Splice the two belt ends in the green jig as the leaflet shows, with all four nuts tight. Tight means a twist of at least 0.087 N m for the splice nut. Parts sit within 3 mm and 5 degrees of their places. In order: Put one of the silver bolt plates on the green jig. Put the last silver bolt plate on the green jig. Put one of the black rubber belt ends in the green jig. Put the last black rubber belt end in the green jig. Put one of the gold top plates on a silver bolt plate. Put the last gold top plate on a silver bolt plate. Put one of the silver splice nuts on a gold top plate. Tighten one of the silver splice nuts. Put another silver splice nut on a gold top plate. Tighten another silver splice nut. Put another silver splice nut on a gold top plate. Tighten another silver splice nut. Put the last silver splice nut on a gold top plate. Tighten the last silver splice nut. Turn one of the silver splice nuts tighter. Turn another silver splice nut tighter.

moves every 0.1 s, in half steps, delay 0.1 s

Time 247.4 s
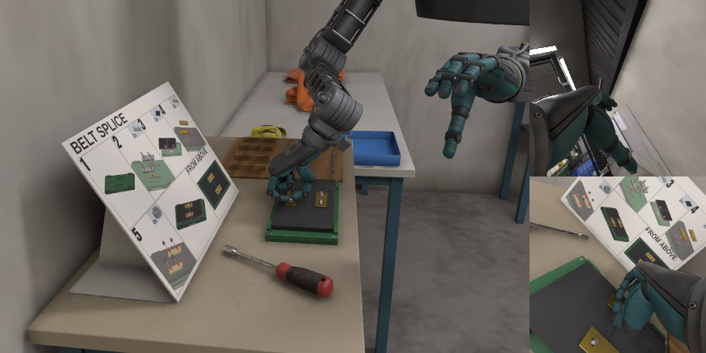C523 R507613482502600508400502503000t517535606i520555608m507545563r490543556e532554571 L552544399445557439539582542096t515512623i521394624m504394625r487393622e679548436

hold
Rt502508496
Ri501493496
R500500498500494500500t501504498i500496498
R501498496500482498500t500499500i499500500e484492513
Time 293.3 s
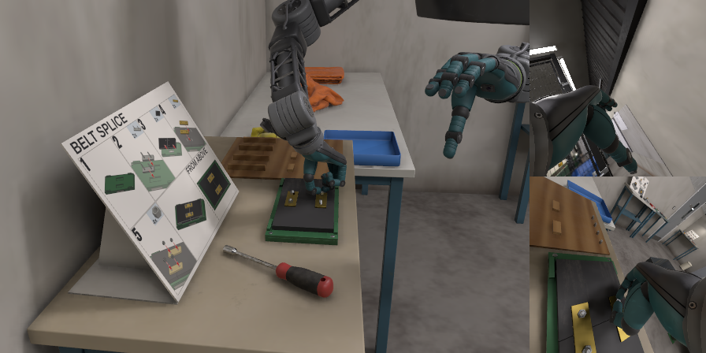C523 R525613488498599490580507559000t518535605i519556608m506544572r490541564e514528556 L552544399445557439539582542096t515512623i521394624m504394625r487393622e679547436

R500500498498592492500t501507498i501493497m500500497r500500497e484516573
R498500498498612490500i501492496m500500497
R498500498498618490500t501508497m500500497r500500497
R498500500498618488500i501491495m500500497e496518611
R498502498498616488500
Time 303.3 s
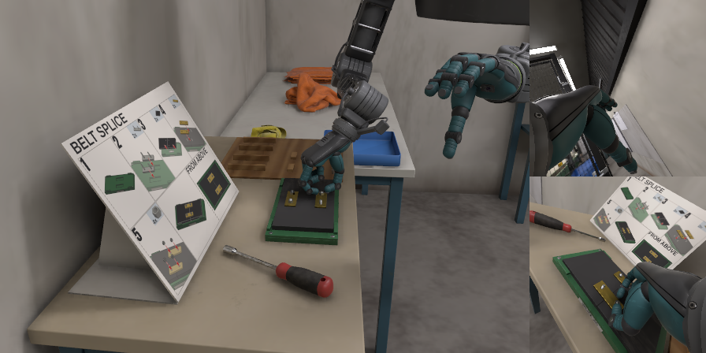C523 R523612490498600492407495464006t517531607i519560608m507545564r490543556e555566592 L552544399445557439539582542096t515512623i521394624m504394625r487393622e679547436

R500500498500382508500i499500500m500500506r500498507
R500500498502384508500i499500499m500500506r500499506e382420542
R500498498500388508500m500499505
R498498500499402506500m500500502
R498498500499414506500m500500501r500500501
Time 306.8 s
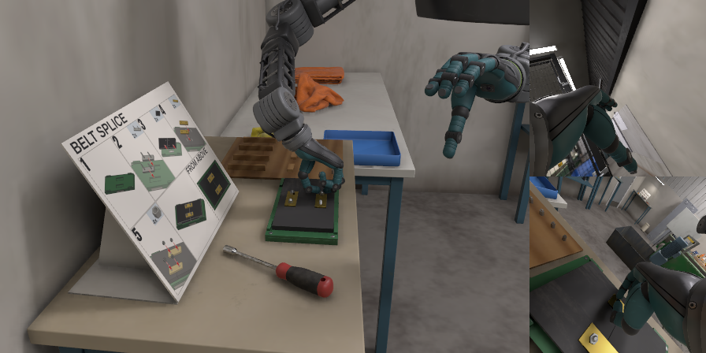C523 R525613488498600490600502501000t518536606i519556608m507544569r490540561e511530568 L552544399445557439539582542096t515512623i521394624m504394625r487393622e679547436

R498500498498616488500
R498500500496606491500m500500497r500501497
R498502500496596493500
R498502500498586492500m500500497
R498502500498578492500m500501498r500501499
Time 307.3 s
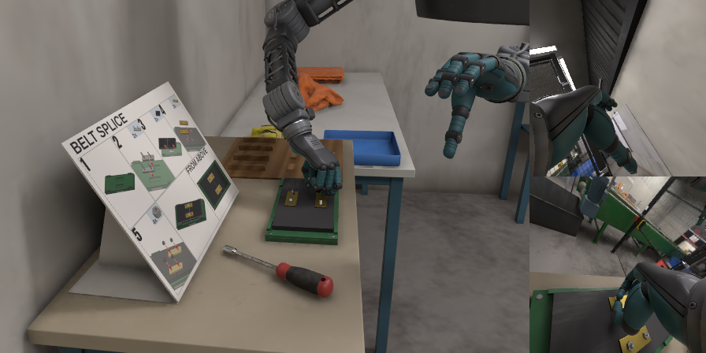C523 R524613488497600491561494421000t518536605i519556608m507544565r490541557e510532592 L552544399445557439539582542096t515512623i521394624m504394625r487393622e679547436

R500502502499572494500e519518543
R502500500499568494500
R502500500499572494500
R502502500497578495500
R500502500497584495500
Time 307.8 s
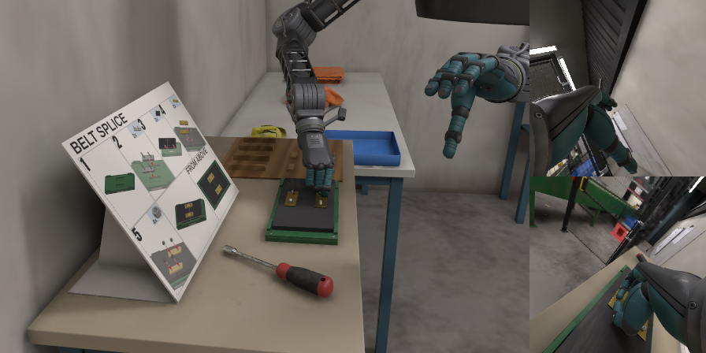C523 R523612488498600491502491400000t518536606i519556608m507545563r490542556e515538602 L552544399445557439539582542096t515512623i521394624m504394625r487393622e679548436

R500502500498596492500
R500502500498608492500
R500502502498616492500
R500502502498620492500t501506498i502492495m500500499r500501500
R500502502500620490500e608560417
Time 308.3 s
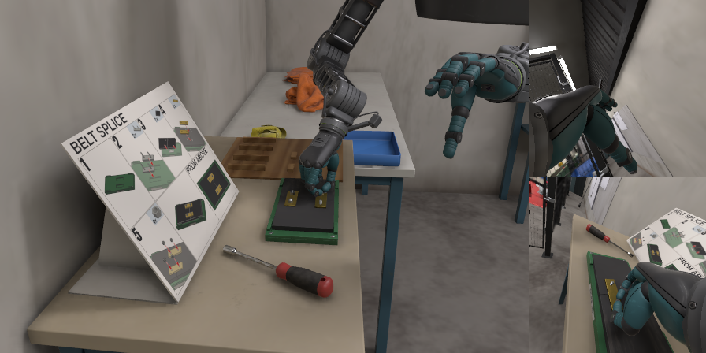C523 R523613490499600491424493435000t518535606i519556608m507545563r490542556e540558603 L552544399445557439539582542096t515512623i521394624m504394625r487393622e679548436

R500502502500620490500
R502502502500618490500
R504502501500610492500e574516389
R504502499503572495500
R504502499504530497500
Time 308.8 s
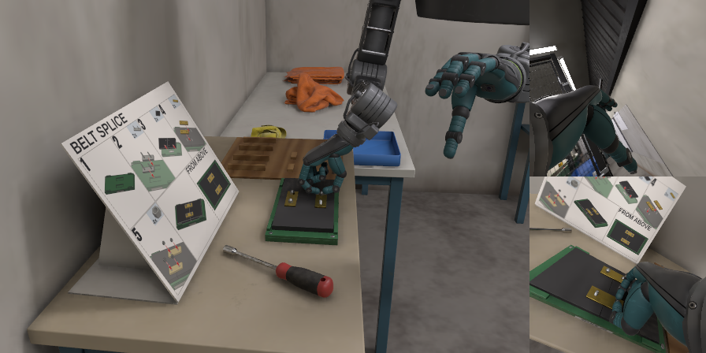C523 R524613491499600490404502528000t518535606i520555608m507545562r490543556e564569581 L552544399445557439539582542096t515512623i521394624m504394625r487393622e679548436

R502502500502506500500
hold
Rt500508496
R502500500500494500500t500504499i500496498
R502498498500482500500t500499500i500499500
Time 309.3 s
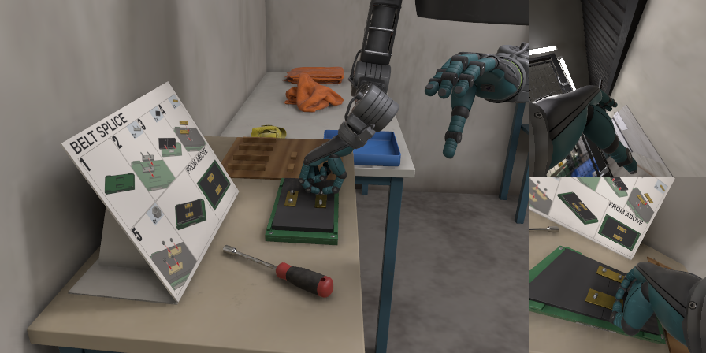C523 R524613491499600492406501534000t518535606i520555608m507545562r490543556e566568576 L552544399445557439539582542096t515512623i521394624m504394625r487393622e679548436

R499496496501454504500t500497500i500502500
R499496496502420508500t500496501i500504499e446492578
R500498498502394510500t500498500i500503500
R498498500502384510500i499504500m500499505r500498504
R498498498500382510500t500501499m500499506r500499505e400450593
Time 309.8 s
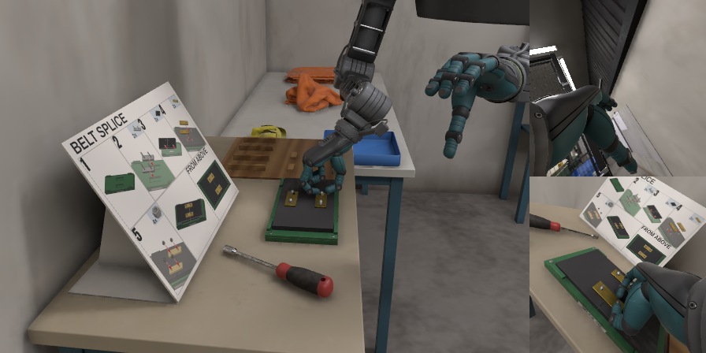C523 R524613490498600492401497485005t518532607i520558607m507545562r490543556e556567590 L552544399445557439539582542096t515512623i521394624m504394625r487393622e679547436

R500498498500382508500i499502500m500500506r500499505
R500498500502382508500m499500506r500499506
R502500498502384508500i499500500m499500506e386414531
R500500498500392508500r500499504
R496498499499408506500m500500502
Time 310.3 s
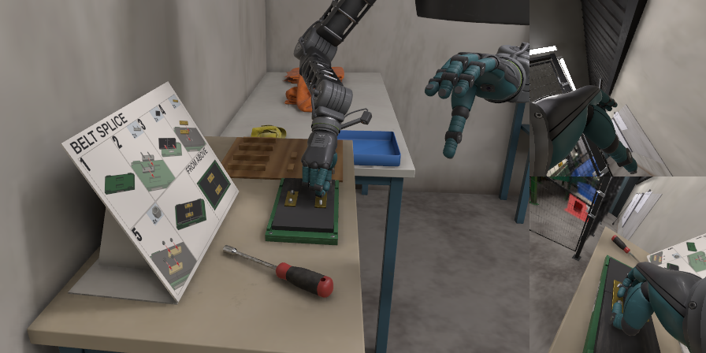C523 R524613489497600492461491408005t518533606i518561608m506544572r490541564e531552606 L552544399445557439539582542096t515512623i521394624m504394625r487393622e679547436

R498498500499420504500
R500498498501424504500
R496498499501426504500m500500501
R495498497501428506500
R500498498501428506500
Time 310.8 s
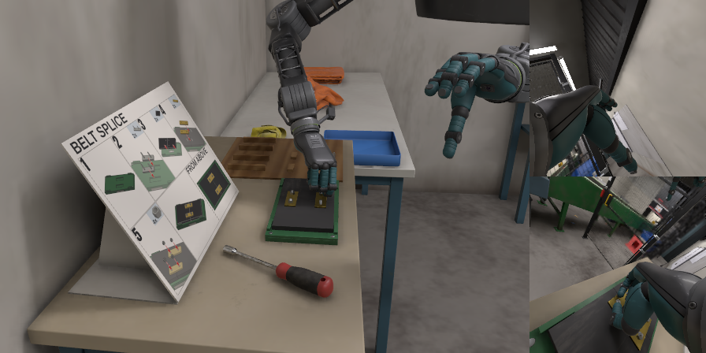C523 R523612488497599490538492408005t518533606i518561608m506543574r490540566e511533599 L552544399445557439539582542096t515512623i521394624m504394625r487393622e679547436

R504498497501418506500
R502498498501408506500
R502498498502398508500
R502500500502390510500e499492402
R502500500502384510500
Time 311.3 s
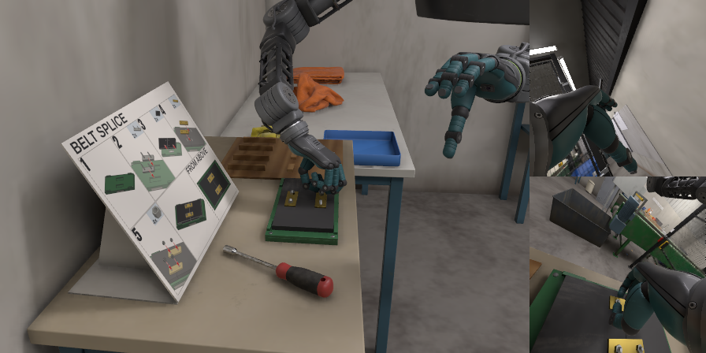C523 R524612488498599489592498460005t518533606i518561608m506543574r490540566e509531585 L552544399445557439539582542096t515512623i521394624m504394625r487393622e679547436

R500500500502382512500
R502502502504382511500e517480393
R500504502504382511500
R498502500504410509500
R498500500503454505500
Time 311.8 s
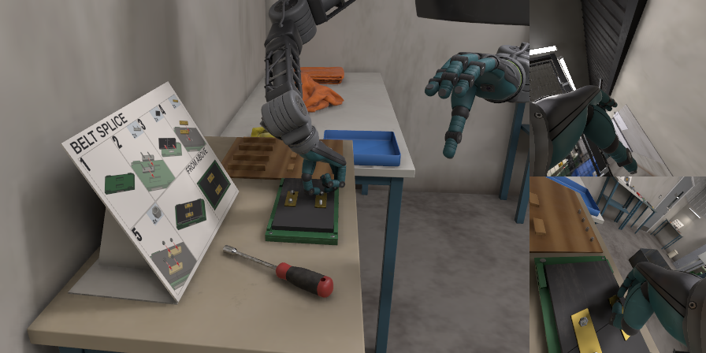C523 R525613488499599489588506548005t518533606i518561608m506543574r490540566e512527559 L552544399445557439539582542096t515512623i521394624m504394625r487393622e679548436

hold
R498502502
hold
hold
Rt500501500i500499500
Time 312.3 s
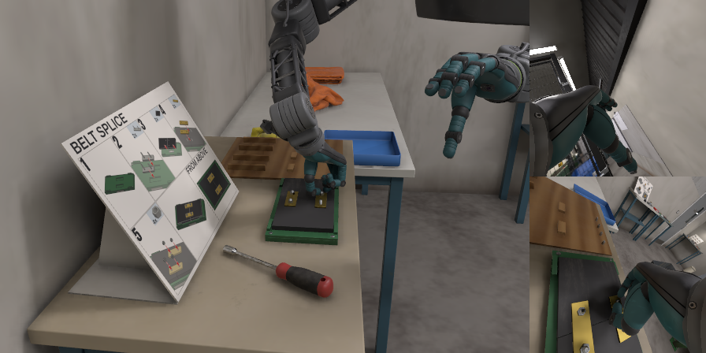C523 R525613488499600490576507565005t518533606i518561608m506543574r490540566e514526555 L552544399445557439539582542096t515512623i521394624m504394625r487393622e679548436

Rt500505500i501495500
R500500500500502500500
Ri501495500
R500500500500504500500t500497500i500495500
R500502500500504500500t500499499i500498499
R500502500498506500500t501503497i501496497m500500497r500500498
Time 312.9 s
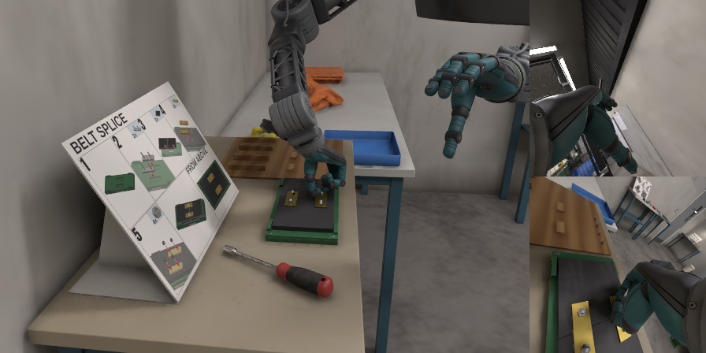C523 R525613488499600490577507563000t518535606i519556609m506543574r490540566e513526555 L552544399445557439539582542096t515512623i521394624m504394625r487393622e679548436

R500500500498510500500t501507497i501495496r500500497
R500500500500522498500t501507497i501494496m500500497
R500500498499556494500t501508497i501492496m500500497r500500497e489506537
R498500498498592492500m500500497r500500497
R498500498498612490500m500500497
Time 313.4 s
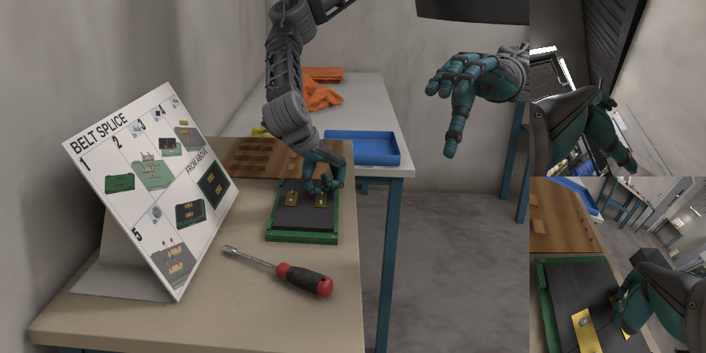C523 R525613488498599490592506540000t518535606i519556608m506544570r490540562e512527559 L552544399445557439539582542096t515512623i521394624m504394625r487393622e679548436

R498502498498618488500m500500497r500500497e486518605
R498502498498618488500
R498502500498616488500m500500497r500501497
R498500500498604490500
R498502500498594492500m500500497r500501498e498494572
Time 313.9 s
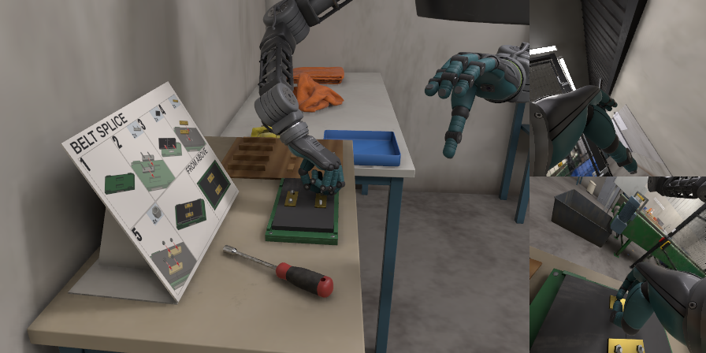C523 R524613488498600491583497444000t518536606i518556608m506544566r490541558e509531583 L552544399445557439539582542096t515512623i521394624m504394625r487393622e679547436

R498502500498584492500
R498502500497576495500e508502547
R500502500497570495500t500507497i502491494m500501499r500501499
R502502500497566495500
R502502500499570494500
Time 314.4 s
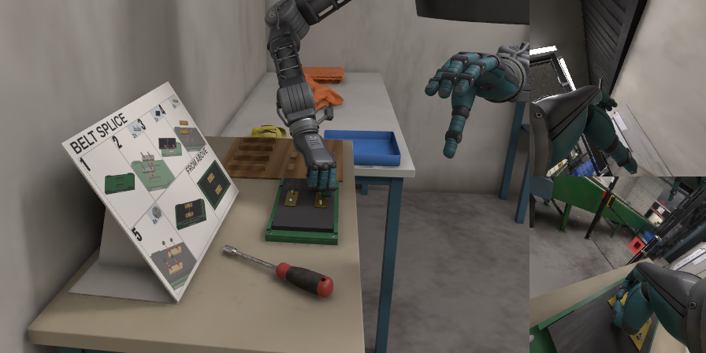C523 R523613488498600490529492405000t517536606i518556609m506544563r490542556e510531598 L552544399445557439539582542096t515512623i521394624m504394625r487393622e679547436

R502502500499576494500
R502502500498582492500
R500502500498592492500
R500502500498606492500
R500502502498616492500
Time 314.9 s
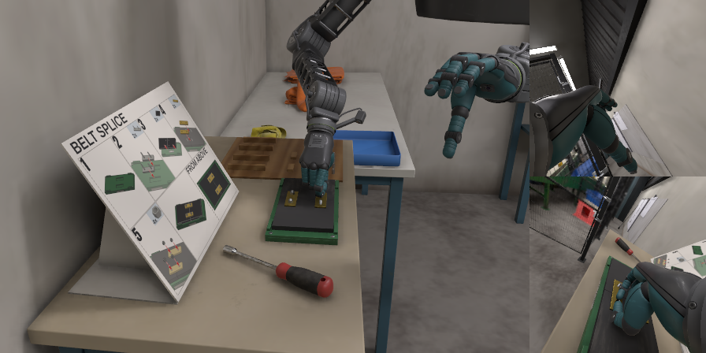C523 R523613489499600491468491406000t517536606i519556608m506545563r490542556e526547605 L552544399445557439539582542096t515512623i521394624m504394625r487393622e679547436

R500502502498620492500
R500502502498620492500
R500502502500620492500e598552407
R500502502500618490500
R502502502500616490500
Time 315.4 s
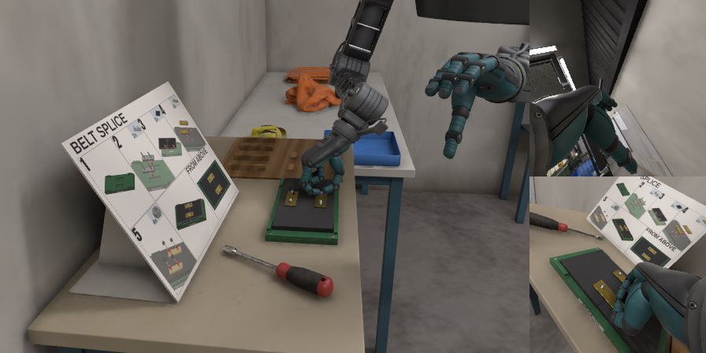C523 R523613490499600490403497477000t517535606i519556608m506545563r490542556e553566593 L552544399445557439539582542096t515512623i521394624m504394625r487393622e679547436

R504502501501582494500
R504500499504538497500
hold
hold
hold
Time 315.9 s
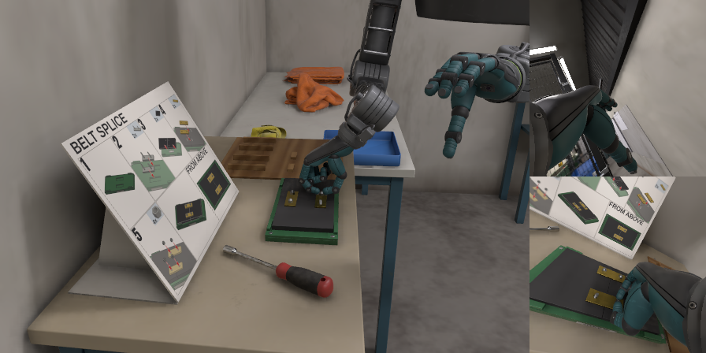C523 R524614490499600491406502534000t517535606i519556608m506545563r490542556e565568577 L552544399445557439539582542096t515512623i521394624m504394625r487393622e679548436

hold
Rt501507497i501493496r500501500
R500500500500490500500t501503499i501497499
R500498498500478502500t500499500i500501500r500499500e480498524
R500496498499446506500t500497500i500503500r500499500
R497496496500410508500t499496500i499504500
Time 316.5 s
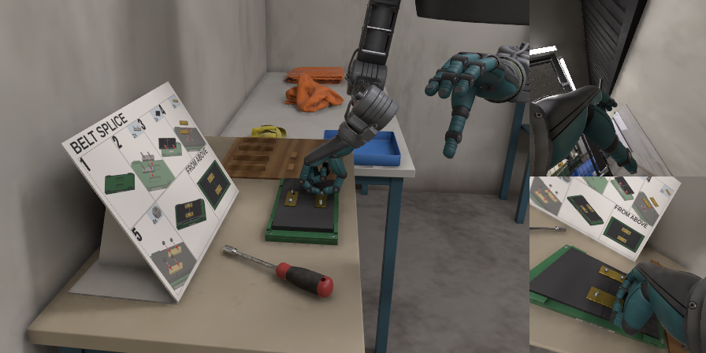C523 R524613490499600492404501527000t517535607i519556608m506545563r490543556e563568578 L552544399445557439539582542096t515512623i521394624m504394625r487393622e679547436

R498498502502388510500t500499500i500504500m500500502r500500502e419474606
R498500502502382510500i499503500m500499506r500499505
R500500498502382510500r500498506
R502500498500382508500m500500506r500498506e396432570
R502498498500384508500m500500502r500499505
